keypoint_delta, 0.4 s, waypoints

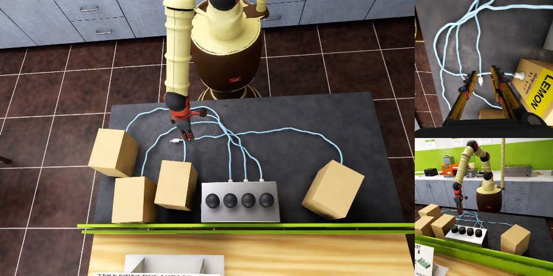R -195 1017 432, -4 100 -1, 10 0 -100, 36. Base. Camera 1148, -10 93 36, 99 11 0

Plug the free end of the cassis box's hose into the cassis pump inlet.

R435532511504500502494500501 B500500500
